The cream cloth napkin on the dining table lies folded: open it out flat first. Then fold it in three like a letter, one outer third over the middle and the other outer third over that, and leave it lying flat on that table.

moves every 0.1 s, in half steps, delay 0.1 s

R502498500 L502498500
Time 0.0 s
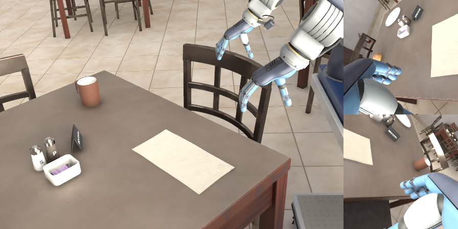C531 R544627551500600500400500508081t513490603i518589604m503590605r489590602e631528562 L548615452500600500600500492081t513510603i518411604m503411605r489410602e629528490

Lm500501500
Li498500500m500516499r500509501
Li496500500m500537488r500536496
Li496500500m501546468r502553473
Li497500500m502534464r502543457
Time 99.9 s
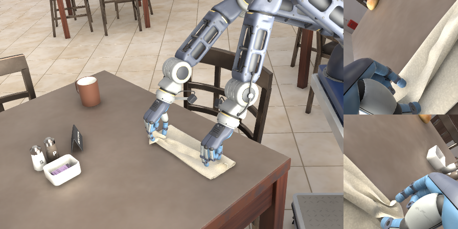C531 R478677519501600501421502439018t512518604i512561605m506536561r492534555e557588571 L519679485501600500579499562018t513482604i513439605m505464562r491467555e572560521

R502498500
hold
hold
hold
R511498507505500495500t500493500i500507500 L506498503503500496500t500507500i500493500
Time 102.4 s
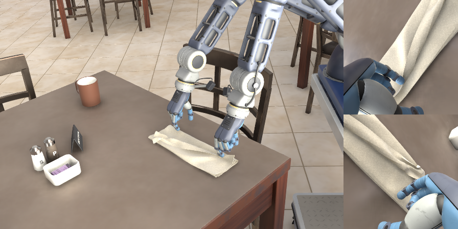C531 R500677535519597515423524440029t512511604i512568605m506536562r492534555e564574576 L532677495519597515577476560028t513489604i513432605m505464562r491467555e578553519

R518468512 L516472512
R514460518 L521460509
R510452529498500502500 L524452501
R506448550497500504500 L527448491498500502500
R508448563495500507500 L528450480497500504500
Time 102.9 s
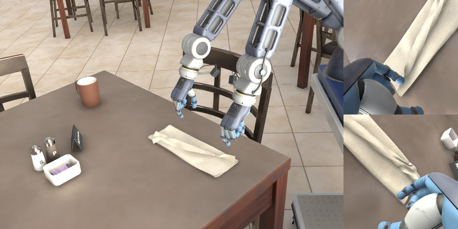C531 R503667541517598514423522440029t512511604i512568605m506536562r492534555e570567581 L537667497518597515577477560028t513489604i513432605m505464562r491467555e587547523

R505456570493500509500 L527458472497500504500
R503466572491500509500 L524468465497500504500
R502478566493500509500 L518478463497500504500
R501486556493500509500 L512484466496500502500
R499492542495500507500 L508490471498500502500
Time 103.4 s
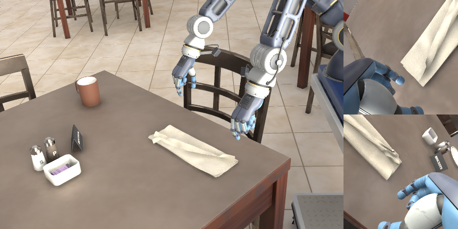C531 R503658560509599508422512439029t512511604i512568605m506536562r492534555e580563598 L543658489514598512578482560028t513489604i513432605m505464562r491467555e597540519

R500494530497500504500 L505494479498500502500
R500496516 L504498487
hold
R502498500
L502498500
R502498498t500506500i500495500
R499500490
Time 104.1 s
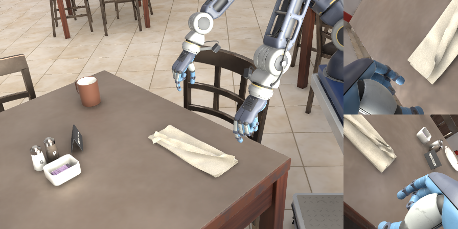C531 R503657566507600505421508439029t512511604i512568605m506536562r492534555e583565605 L544657485513599510578483561028t513489604i513432605m505464562r491467555e598539516

R494500481500498502500i500495500
R488502467498496502500t500504500i500495500
R482504456498496502500t500501500i500498500
R475508445498496502500t501505499i501494499m500500499r500500499
R467510434498494502500t501500500i500498500m499500500r500500501
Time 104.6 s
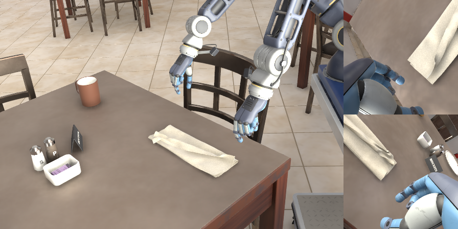C531 R500658559505600504423507437019t512517604i512561605m506536562r492534555e579566602 L544657485513599510578483561028t513489604i513432605m505464562r491467555e598539516

R462514426500494502500t501504499i501495499m500500499r500500499
R458514423500494502500t500501500i500499500m500500501r500500501
R456516421t500505499i500496499m500500499r500500499
R456518421498498502500t499499501i499503501m500500501r500500501
R456520425
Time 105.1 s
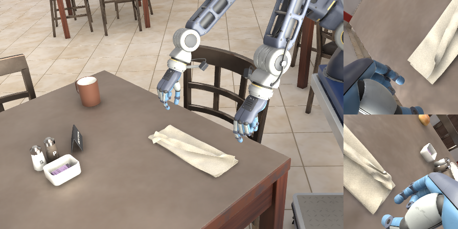C531 R490662541504600504426506433013t513521604i513557605m505536562r492534555e567574588 L544657485513599510578483561028t513489604i513432605m505464562r491467555e598539516

R455522433e463552448
R460520443i500501500
R468518452
R475512465
R483508476498502502500
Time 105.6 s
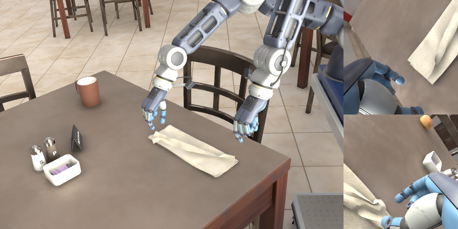C531 R477669521504600503426505433016t512519605i513559605m505536562r492534556e558587574 L544657485513599510578483561028t513489604i513432605m505464562r491467555e598539516

R490504487
hold
hold
hold
R502508502t500504499i500497499r500500499
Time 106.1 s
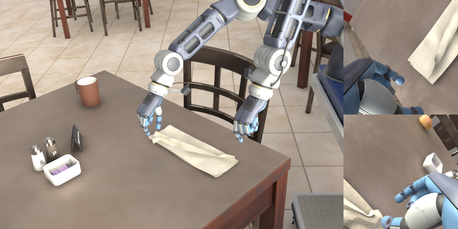C531 R474670518503600503426504433016t512519605i513559605m505536562r492534556e557590571 L544657485513599510578483561028t513489604i513432605m505464562r491467555e598539516

R502518504498500502500t501508499i501493499m500500498r500500498
R504524503t500502500i500498500m500501500r500500499
R504524503t500505499i500496499m500500499r500500499
R504522501t500497501i500503501m500500501r500500501
R504518501i500503501
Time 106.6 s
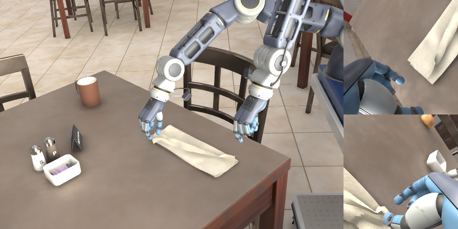C531 R475676518502600502426503433008t513525604i513554604m506536562r492534554e556593571 L544657485513599510578483561028t513489604i513432605m505464562r491467555e598539516

R502512500
R502508500t500498500
hold
hold
hold
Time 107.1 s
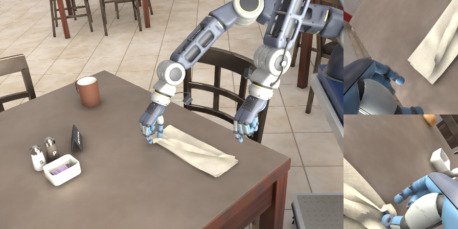C531 R475679518502600502426503433013t513521605i513558606m506536562r492534555e555595571 L544657485513599510578483561028t513489604i513432605m505464562r491467555e598539516

R502498502t500506500i500494500
R504500503
R504500503i500494500
R504498503t500505500i501494500
R506496503t500504500i501494500
R507496505t500504500i501494500
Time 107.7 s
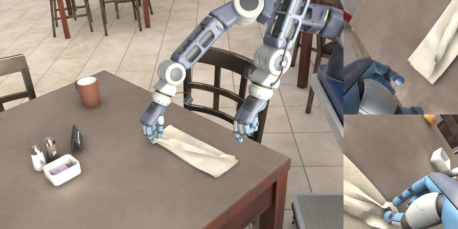C531 R476679519502600502426503433004t513527605i513551606m506536562r492534555e556594572 L544657485513599510578483561028t513489604i513432605m505464562r491467555e598539516

Rt500505500i501494499
R504496503t500505500i501494499
R506496503t500505500i500495499
R506496503t500506500i500495499
Rt500508499i501494498
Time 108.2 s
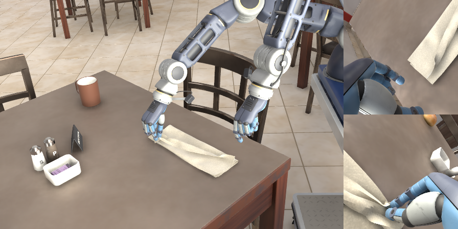C531 R477679520502600502426503433000t513532605i514544606m506536562r492534555e556593573 L544657485513599510578483561028t513489604i513432605m505464562r491467555e598539516

R502496500i500496499
R502490502498498502500t501510496i501491497m500500499r500500499
R504484501497498504500t501511496i502489496m500500497r500500497
R509480505493500507500i502489496
R509480507493500509500m500500497r500500498
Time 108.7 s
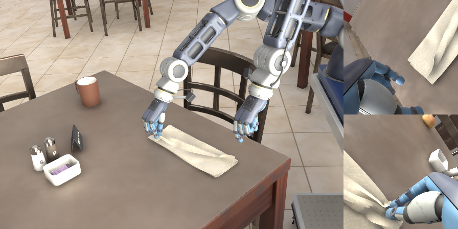C531 R477677520500600500426501433000t512533606i514544606m506536561r492534554e557591575 L544657485513599510578483561028t513489604i513432605m505464562r491467555e598539516

R507486505495500507500m500500497r500500498
Rr500500498
Rm500500497r500500498
Rr500500498
R502498502r500501498
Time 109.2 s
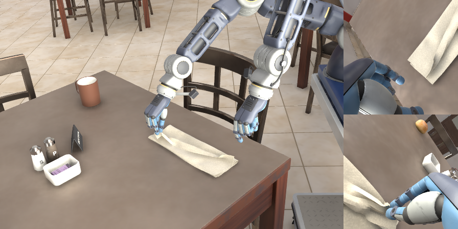C531 R478675521496600496426495433000t512533606i514544606m506536556r492534550e558589578 L544657485513599510578483561028t513489604i513432605m505464562r491467555e598539516

R505494505498500502500m500501499
R507488509497500504500m500501499
R512484515495500507500r500501499
R515484524491500509500
R520494532486500516500
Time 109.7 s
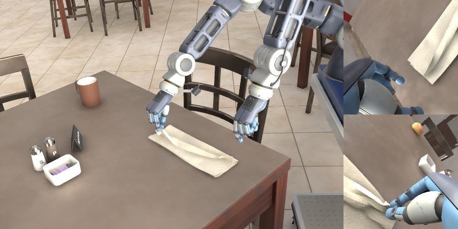C531 R480672524492599493426490433000t512533606i514544606m506537554r492535548e560587582 L544657485513599510578483561028t513489604i513432605m505464562r491467555e598539516

R523504535482500520500
R522512533482500518500
R520518530484500516500
R515520520489500511500
R509516511495500507500
